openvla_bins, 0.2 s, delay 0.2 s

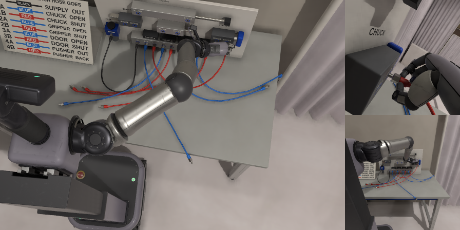R 219 -268 1463, 47 -9 88, 88 5 -47, 3, tips 12 28 90, 15 48 91, 5 38 53, -9 36 47. Base. Camera 2281, -2 -30 -95

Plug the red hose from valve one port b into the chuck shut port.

128 128 128 128 128 128 0 128 129 127 129 128 128 128 128 128 128 128 128 128 128 128
